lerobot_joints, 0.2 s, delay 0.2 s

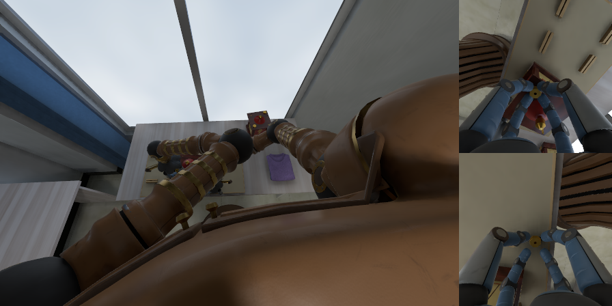R joints 28 48 -133 93 38 -63 -20, 364 -12 779, 0 0 -100, -44 90 0, 37, tips 0 -28 178, 29 0 179, -1 28 179, -28 1 179. L joints -64 71 128 109 -56 -64 172, 507 173 948, 0 0 -100, 62 79 0, 20, tips 0 19 179, 19 0 179, 0 -21 178, -20 0 178. Torso joints 625. Camera 95 -23 1848, 41 -15 -90, -35 -94 0
{"right_j1.pos": 28.4, "right_j2.pos": 47.9, "right_j3.pos": -132.6, "right_j4.pos": 93.5, "right_j5.pos": 37.7, "right_j6.pos": -62.6, "right_j7.pos": -20.2, "right_grip.pos": 19, "right_thumb_x.pos": 0.0, "right_thumb_y.pos": -28.5, "right_thumb_z.pos": 178.4, "right_index_x.pos": 29.0, "right_index_y.pos": 0.4, "right_index_z.pos": 179.0, "right_middle_x.pos": -0.6, "right_middle_y.pos": 28.3, "right_middle_z.pos": 178.6, "right_ring_x.pos": -28.4, "right_ring_y.pos": 0.5, "right_ring_z.pos": 179.0, "left_j1.pos": -64.0, "left_j2.pos": 71.4, "left_j3.pos": 127.9, "left_j4.pos": 109.2, "left_j5.pos": -56.4, "left_j6.pos": -63.5, "left_j7.pos": 172.3, "left_grip.pos": 10, "left_thumb_x.pos": 0.0, "left_thumb_y.pos": 18.5, "left_thumb_z.pos": 178.8, "left_index_x.pos": 19.3, "left_index_y.pos": -0.3, "left_index_z.pos": 178.9, "left_middle_x.pos": 0.2, "left_middle_y.pos": -21.1, "left_middle_z.pos": 178.4, "left_ring_x.pos": -20.4, "left_ring_y.pos": -0.4, "left_ring_z.pos": 177.8, "t1.pos": 625.1}

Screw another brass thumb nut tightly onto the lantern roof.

{"right_j1.pos": 28.4, "right_j2.pos": 47.9, "right_j3.pos": -132.6, "right_j4.pos": 93.5, "right_j5.pos": 37.7, "right_j6.pos": -62.6, "right_j7.pos": -20.2, "right_grip.pos": 19, "right_thumb_x.pos": 0.0, "right_thumb_y.pos": -28.1, "right_thumb_z.pos": 178.4, "right_index_x.pos": 28.9, "right_index_y.pos": 0.4, "right_index_z.pos": 179.0, "right_middle_x.pos": -0.6, "right_middle_y.pos": 28.4, "right_middle_z.pos": 178.6, "right_ring_x.pos": -28.5, "right_ring_y.pos": 0.5, "right_ring_z.pos": 178.9, "left_j1.pos": -64.0, "left_j2.pos": 71.3, "left_j3.pos": 128.1, "left_j4.pos": 109.1, "left_j5.pos": -56.1, "left_j6.pos": -63.4, "left_j7.pos": 172.2, "left_grip.pos": 3, "left_thumb_x.pos": -1.0, "left_thumb_y.pos": 7.9, "left_thumb_z.pos": 173.5, "left_index_x.pos": 3.3, "left_index_y.pos": -3.3, "left_index_z.pos": 170.9, "left_middle_x.pos": -1.8, "left_middle_y.pos": -1.1, "left_middle_z.pos": 167.3, "left_ring_x.pos": -3.3, "left_ring_y.pos": -1.1, "left_ring_z.pos": 168.3, "t1.pos": 625.0}
